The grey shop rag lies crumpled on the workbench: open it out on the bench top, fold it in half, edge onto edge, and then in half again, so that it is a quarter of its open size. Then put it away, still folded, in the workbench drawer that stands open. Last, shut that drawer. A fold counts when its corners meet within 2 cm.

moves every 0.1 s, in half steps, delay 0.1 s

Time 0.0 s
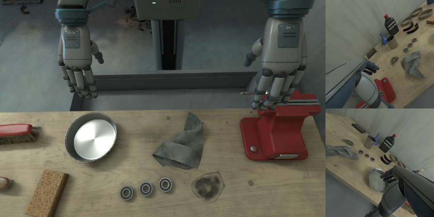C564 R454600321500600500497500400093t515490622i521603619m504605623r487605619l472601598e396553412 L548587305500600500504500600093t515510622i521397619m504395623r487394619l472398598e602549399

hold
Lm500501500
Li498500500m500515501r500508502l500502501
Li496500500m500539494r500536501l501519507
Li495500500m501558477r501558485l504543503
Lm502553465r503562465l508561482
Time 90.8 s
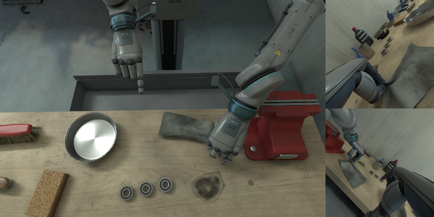C564 R482609323506593463516462409056t515497622i515597620m506537587r491532580l482532571e402549406 L531631280496599488555512582000t514463619i522451619m505450622r488452620l472427608e597573375

R525514505488504500500t500511500i500489502 L477502493499528490500
R527516504488506498500t500511500i500488501 L473500492499532490500e481526478
R529516506488504498500t500510500i500489501 L473500492499534490500
R529516506488504498500t500507500i500495500 L475500493498534488500
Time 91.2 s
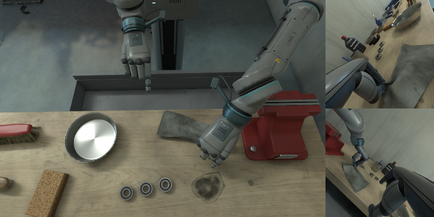C564 R488611324506589455512455412035t515510622i515583623m506537587r491532579l482532571e407547402 L526631278500599487572509569000t514463619i522451619m505450622r488452620l472427608e593576372

R529516506488504500500t500503500i500497500 L473500494498532488500
R527518506488504500500t501505499i501487499m500499498r500499497l500500499 L471500494499532490500
R525516505488504498500t500499500i500499500m500499500r500500499l500501500 L471502496497532492500
R523516505490504497500t500501500 L469500498495534493500
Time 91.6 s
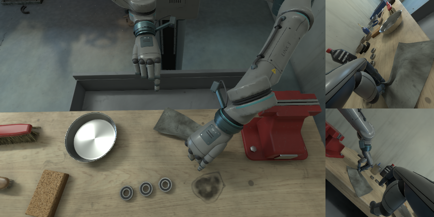C564 R494615325505584447509446416024t515516622i516574623m506536586r491531578l482532570e416544395 L520631277505599485588503548000t514463619i522451619m505450622r488452620l472427608e586580367

R521516505490504499500m500500501l500500501 L468500500495534493500
R517514506488504500500 L466500501493534495500
R513514506490502499500 L466500503492532499500
R511514507490502499500 L466502505492532499500
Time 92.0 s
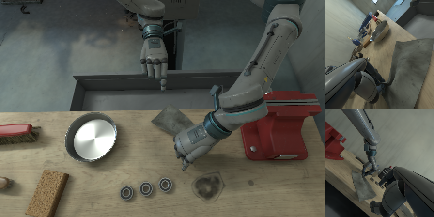C564 R498618326505580440506439421026t515516622i515579623m506536587r491532578l482532570e425543390 L513631277504598479597501524000t514463619i522451619m505450622r488452620l472427608e580583363

R513514506490502499500 L463500507492534499500
R513512506490502501500 L465500507492532499500e474520489
R511512507492502501500 L465502507492532499500
R511514505492502499500 L464502505492532499500
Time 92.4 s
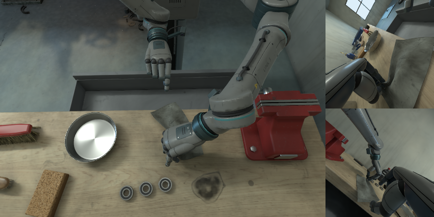C564 R501620327504575434505434425026t515516622i515579623m506536587r491532578l482532570e434542387 L505631278499596473600501499000t514463619i522451619m505451622r488452620l472427608e574587361

R511514505490502499500 L464500505492534499500
R509510505492500499500 L471502506494528499500
R507508505494500499500 L478502503494520501500
R505506503 L486500502496512501500
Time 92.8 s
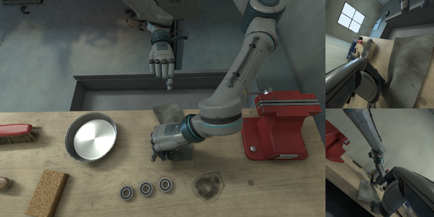C564 R503623328504571429504429429026t515516622i515579623m506536587r491532578l482532570e443542385 L498631279492594468597500476000t514463619i522451619m505451622r488452620l472427608e567589359

hold
hold
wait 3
L502500498
hold
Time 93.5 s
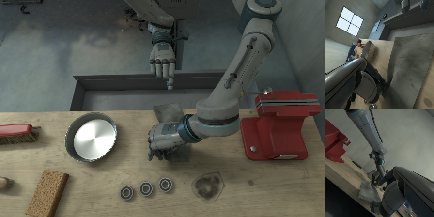C564 R503623328504570429504429430026t515516622i515579623m506536587r491532578l482532570e445542384 L496631279491594467596500473000t514463619i522451619m505451622r488452620l472427608e565589359

hold
L494500503498504500500
L489500508496506501500
L483500510496510503500
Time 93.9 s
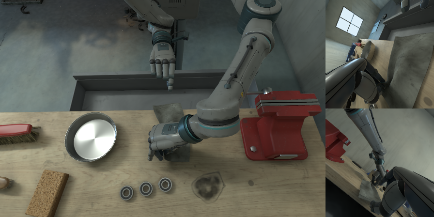C564 R503623328504570429504429430026t515516622i515579623m506536587r491532578l482532570e445542385 L496631279491594467596500472000t514463619i522451619m505451622r488452620l472427608e565589359

L481500511494512503500
L481500509494510503500
L489500506496506503500t505473486
L494500503t504480491i498511495m500502498r499495501
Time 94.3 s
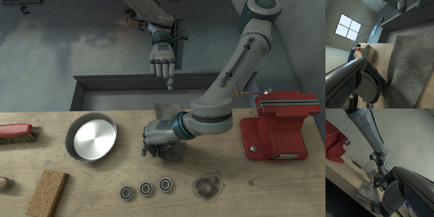C564 R503623328504570429504429430026t515516622i515579623m506536587r491532578l482532570e445542385 L492631281487592464594500465000t514463619i522451619m505451622r488452620l472427608e565590359

Lt502497499i499494502m499490501r499485501l500501500
Lt501510502i500484503m500486501r500480500
Lt501512502i500481503m500482501r499486500
Lt500514503i499483502r501493499l500501500
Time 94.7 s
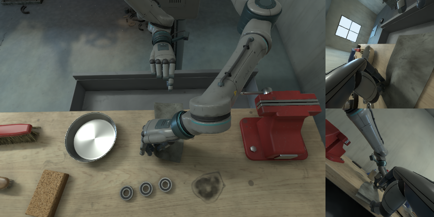C564 R503623328504570429504429430026t515516622i515579623m506536587r491532578l482532570e445542385 L491631281486592464593500464003t515462619i522445621m504443622r487440621l472428608e565590359

Lt500506501i499492500m500493500r500496499
Li499498500
hold
hold
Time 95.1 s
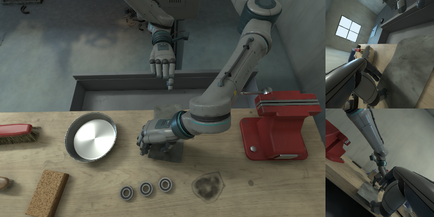C564 R503623328504570429504429430026t515516622i515579623m506536587r491532578l482532570e445542385 L491631281486592464593500464029t515475622i521430623m504431623r487432619l472429608e565590359

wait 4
L500498500
L500496500
L500494500
L500490500
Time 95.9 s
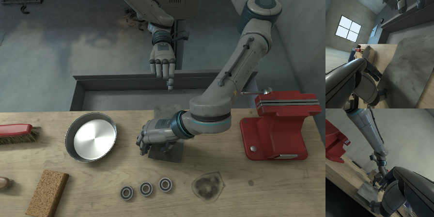C564 R503623328504570429504429430026t515516622i515579623m506536587r491532578l482532570e445542385 L491630281486592464593500464029t515475622i521431623m504431623r487431619l472429608e565590359

L500482500t500504500i500495499m500495500r500495500l500495500
L500456500
L502430502t500505500r500495500l500495499
L517420506504494499500t500513500i500487500m500488500r500487500l501490498e505468505
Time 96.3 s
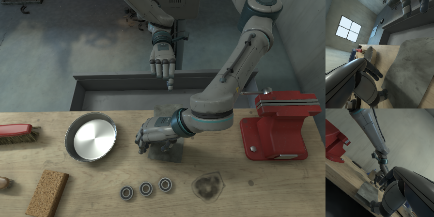C564 R503623328504570429504429430026t515516622i515579623m506536587r491532578l482532570e445542385 L491625281485592464593500464035t515477622i521428623m504427623r487427619l472425608e564587359

L536430511508488499500
L565456515512480500500l500491498
L588478522516472500500t500504500i500497500
L598492525518470499500
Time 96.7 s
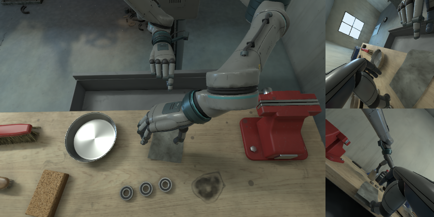C564 R503623328504570429504429430026t515516622i515579623m506536587r491532578l482532570e445542385 L499611284489594467596502472058t515489622i521415623m504416623r487415619l473416606e570581361

L596496525518470499500e579498531
L594496525520468501500
L594496525520468501500
L597496527518470499500
